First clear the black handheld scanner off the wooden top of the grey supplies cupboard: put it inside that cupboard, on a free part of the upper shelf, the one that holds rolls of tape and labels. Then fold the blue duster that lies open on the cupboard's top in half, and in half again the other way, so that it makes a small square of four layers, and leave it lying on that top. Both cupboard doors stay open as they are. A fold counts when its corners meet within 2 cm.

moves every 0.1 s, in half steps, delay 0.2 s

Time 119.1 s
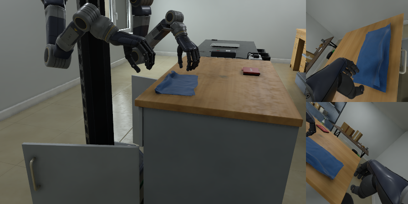C521 R495548460534594496593466488026t515526625i521568626m504567626r488568621l472570609e406549508 L540565542500600502452499588041t515481624i521424625m504424625r488423622l472421610e484564601

L513500519502536501500
L513498519502536501500
L513498519502534501500
L514502517501534503500
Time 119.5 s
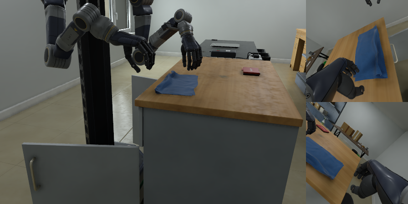C521 R495548460534594496593466488026t515526625i521568626m504567626r488568621l472570609e405549508 L543565545501600503477497597042t515482624i521424625m504425625r488423622l472421610e489564596

L512504517501534503500
L509510513502528501500
L507520510500518500500
L501522507500508500500
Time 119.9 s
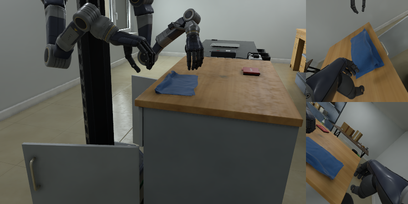C521 R495548460534594496593466488026t515526625i521568626m504567626r488568621l472570609e405549508 L546566549500600504502496600042t515482624i521424625m504425625r488423622l472421610e495563592

L498518504
L499512502
hold
hold
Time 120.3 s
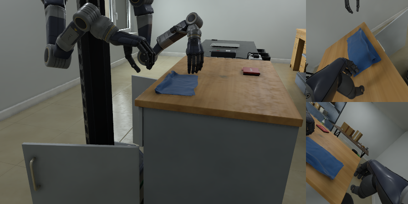C521 R495548460534594496593466488026t515526625i521568626m504567626r488568621l472570609e405549508 L546571549500600504505496600042t515482624i521424625m504425625r488423622l472421610e494563593

R512502523500498500500 L498504499
R524506548499496502500 L496508498
R536510571499494502500 L496508500
R547510585500494500500 L497504501
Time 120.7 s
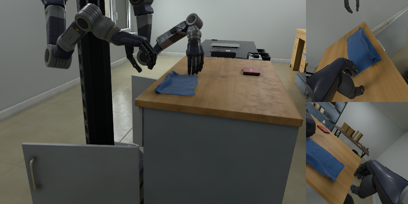C521 R497549465534594496594466490026t515526625i521568626m504567626r488568621l472570609e406550510 L546572549500600504505496600042t515482624i521424625m504425625r488423622l472421610e493563594

R551512591500494500500 L499504502m500499500
R551514591499494502500
R551514591499494502500 L502504501502502501500
R551512591500494500500 L507504499502504501500
